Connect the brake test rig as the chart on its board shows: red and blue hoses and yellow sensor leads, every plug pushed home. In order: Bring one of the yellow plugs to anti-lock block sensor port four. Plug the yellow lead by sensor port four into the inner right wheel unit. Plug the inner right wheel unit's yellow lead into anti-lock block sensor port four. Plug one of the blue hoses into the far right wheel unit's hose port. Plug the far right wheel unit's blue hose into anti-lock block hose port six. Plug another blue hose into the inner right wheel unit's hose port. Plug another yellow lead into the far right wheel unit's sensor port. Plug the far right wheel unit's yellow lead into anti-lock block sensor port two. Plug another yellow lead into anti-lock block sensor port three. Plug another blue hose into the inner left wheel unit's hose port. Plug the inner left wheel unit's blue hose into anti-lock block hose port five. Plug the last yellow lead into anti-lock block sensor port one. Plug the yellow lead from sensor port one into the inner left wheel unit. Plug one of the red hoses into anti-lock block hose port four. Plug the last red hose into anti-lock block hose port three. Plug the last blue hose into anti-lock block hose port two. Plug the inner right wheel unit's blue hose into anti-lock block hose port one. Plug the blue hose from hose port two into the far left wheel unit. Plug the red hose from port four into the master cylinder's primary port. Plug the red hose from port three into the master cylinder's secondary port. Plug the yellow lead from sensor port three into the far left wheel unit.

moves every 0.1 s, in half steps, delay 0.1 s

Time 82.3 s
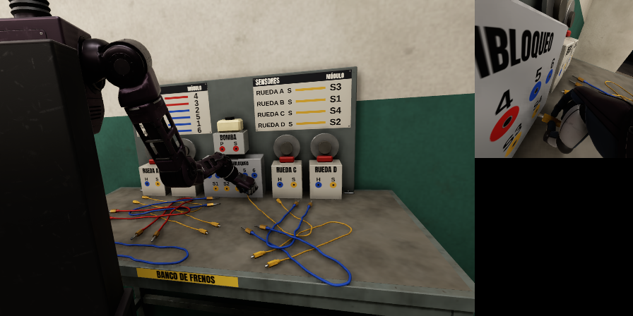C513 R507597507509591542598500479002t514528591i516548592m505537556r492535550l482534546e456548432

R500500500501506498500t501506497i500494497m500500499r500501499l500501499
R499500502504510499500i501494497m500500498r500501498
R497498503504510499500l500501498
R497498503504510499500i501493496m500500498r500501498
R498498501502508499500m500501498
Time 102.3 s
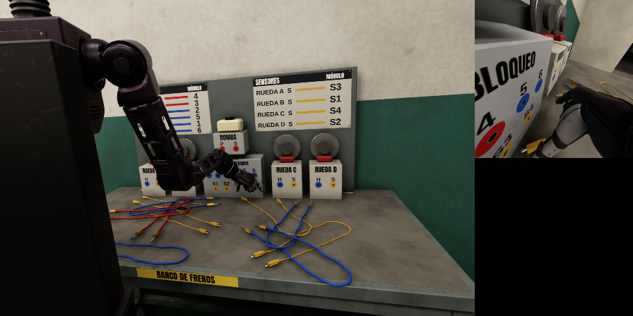C513 R508591504511589544597500476061t513489603i513589604m505537562r492534555l482533550e455549428

R523498471500478500500
R533500477502476499500
R539500477500476500500
R545502476500476500500
R551502474500474500500
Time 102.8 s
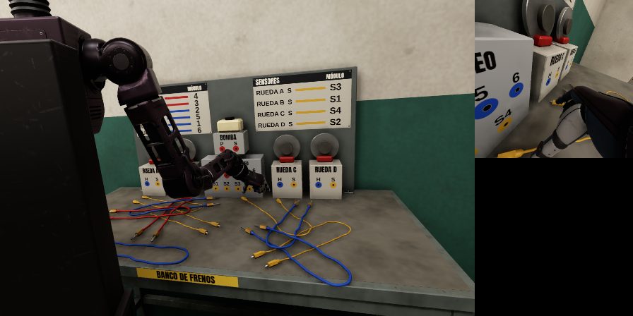C513 R515591497502589545600500495061t513489603i513589604m505537562r492534555l482533550e462551418

R559504474502474499500
R566504474502476499500
R571506477500476500500e577466471
R565506481500478500500
R556506483500482500500
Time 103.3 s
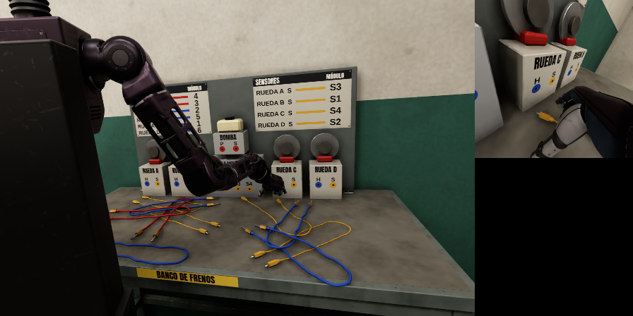C513 R532593491492589545599500516061t513489603i513589604m505537562r492534555l482533550e478546409

R536502488500490500500
hold
R501498498500498500500
hold
hold
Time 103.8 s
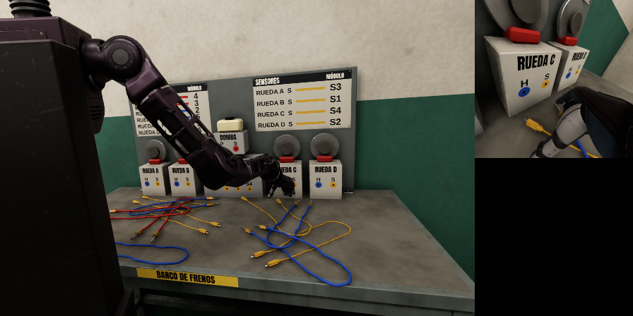C513 R538593489489589544597500523061t513489603i513589604m505537562r492534555l482533550e486541407

hold
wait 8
R495504505t500505501i500495501
R495508512500502500500t500510499i500489497
R494514516t500512495i500489495
R493518520500502500500t500513489i500487487
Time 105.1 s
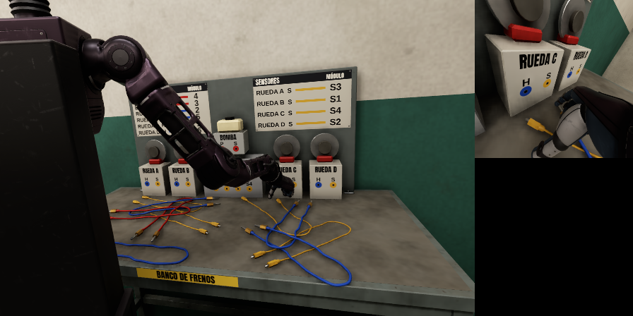C513 R538594490489589544597501523049t513496604i513580604m505537562r492534555l482533550e486541409

R492520523500504500500t500512488i500489489
R492520523t500512491i500490492
R492516519t500511496i501490498
R493512512502502499500t501509498i501495499
R495506505t501504499i501495500
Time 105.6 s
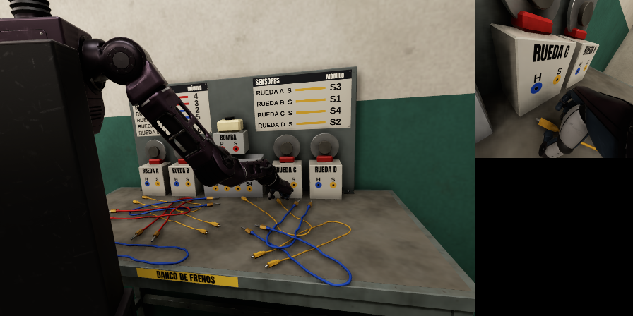C513 R537599496490589545598501521022t513515591i513563592m505537562r492534555l482533550e483542416

Ri500495500
Ri500496500
Rt500501500
Rt500503500
Rt500501500i501497500
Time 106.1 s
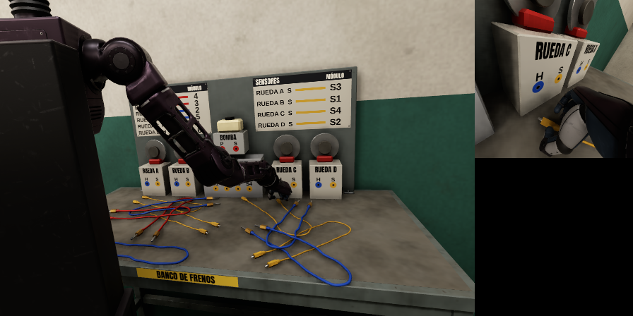C513 R536600496490589546598501520016t514518590i514558591m505537562r492534555l482533550e482542417

R498500501t500507498i501492497m500500498r500500498l500501498
R499502502t500502500i500498500m499500500r500501500l501500500
R499506502498500499500i499503501m500500501r500500501
R499508502m500500501r500500501l500500501
R496508501
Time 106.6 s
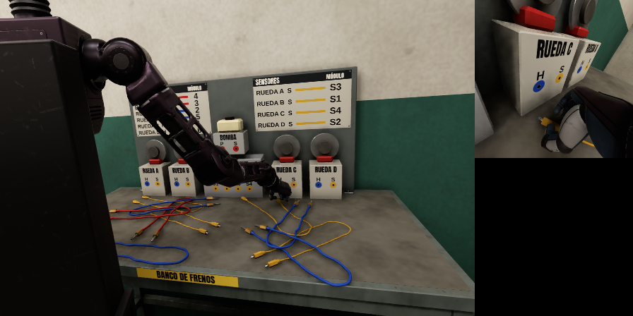C513 R536601496491589545598500520012t514522590i514556591m505537562r492534555l483533550e482542418

R496508501
R498508501
R498506501
R498506501
R498508499
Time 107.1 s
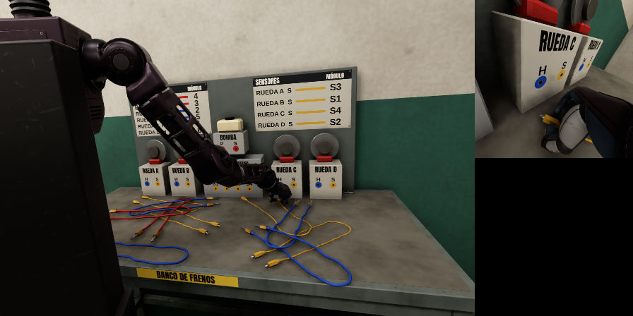C513 R536603497491589545598500520013t514522590i514558592m505537562r492534555l482533550e482542420

R498508499
R498508501
R499508498
R499506498
R499506498
